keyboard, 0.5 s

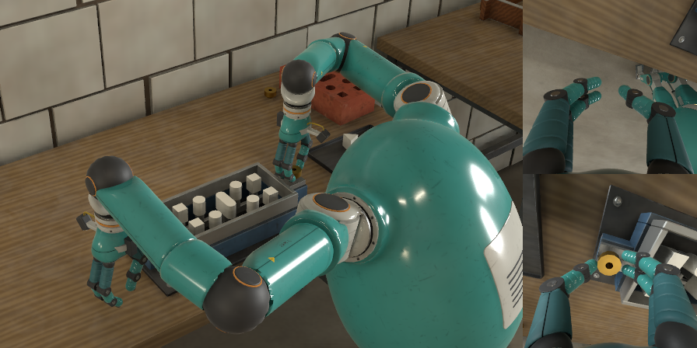R 95 1114 1599, 0 100 0, -56 -1 -83, 33, tips 0 -26 145, 12 25 147, -12 25 147. L -219 1030 1106, 1 100 0, 62 0 78, 24, tips 0 21 146, 12 -20 146, -12 -20 147. Base. Camera 2059, 1 58 82, 100 -2 0

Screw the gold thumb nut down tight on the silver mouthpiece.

R> x8 thumb 0 -2 0 index 0 -3 0 middle 0 -8 0
